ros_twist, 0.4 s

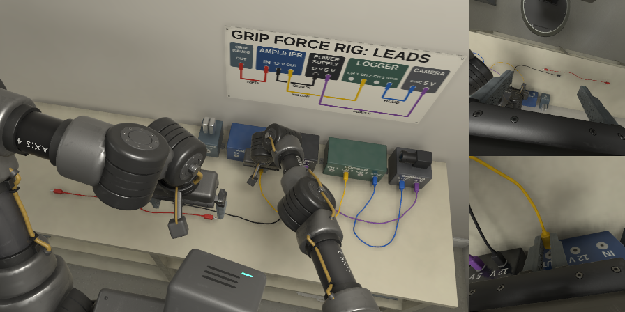R 655 -19 50, 18 0 -98, -1 100 0, 13. L 304 91 547, 0 0 -100, 0 100 0, 110. Base. Camera 57 -42 1235, 47 9 -88, 18 -98 -1

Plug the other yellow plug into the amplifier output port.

right_twist: {linear: {x: -0.001, y: -0.001, z: 0.001}, angular: {x: 0.00, y: 0.00, z: 0.00}}
right_gripper: {position: 0.008}
left_twist: {linear: {x: 0.000, y: 0.000, z: 0.000}, angular: {x: 0.00, y: 0.00, z: 0.00}}
left_gripper: {position: 0.110}
cmd_vel: {linear: {x: 0.000, y: 0.000}, angular: {z: 0.000}}
